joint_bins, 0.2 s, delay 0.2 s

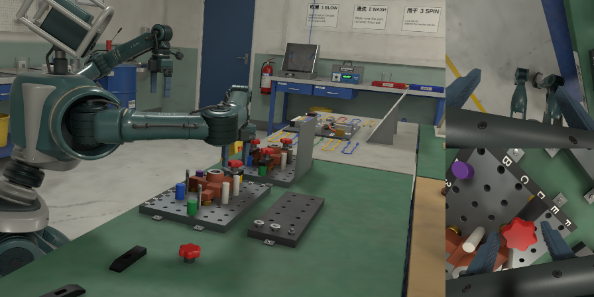R joints 94 36 -85 88 -87 98 141, 509 -174 97, 0 0 -100, 100 1 0, 61. L joints 112 46 -77 96 -70 116 -123, 425 225 263, 0 0 -100, 0 -100 0, 110. Torso joints 271. Base. Camera -242 -1299 467, 51 82 -24, 85 -52 7

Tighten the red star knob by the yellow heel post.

128 128 128 128 128 128 118 144 128 128 128 128 128 128 128 255 128 128 128 128
